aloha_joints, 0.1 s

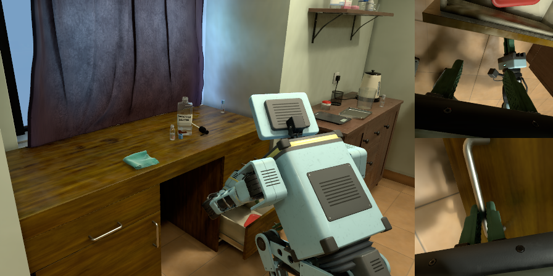R joints 40 36 -44 100 -1 -27 -53, 476 -165 184, 61 37 -70, 66 24 71, 10. L joints 92 17 -63 116 59 -99 103, 448 -14 432, -7 -28 -96, 36 -90 24, 60. Torso joints 8. Base. Camera -795 998 1399, 83 -43 -36, -45 -89 4
[1.598, 0.293, -1.103, 2.033, 1.028, -1.735, 1.800, 0.55, 0.705, 0.622, -0.766, 1.750, -0.023, -0.471, -0.929, 0.09, 0.008, 0.000, 0.000, 0.000]

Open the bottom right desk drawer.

[1.599, 0.292, -1.103, 2.034, 1.028, -1.736, 1.801, 0.55, 0.645, 0.643, -0.742, 1.783, -0.050, -0.455, -0.915, 0.00, 0.008, 0.000, 0.000, 0.000]
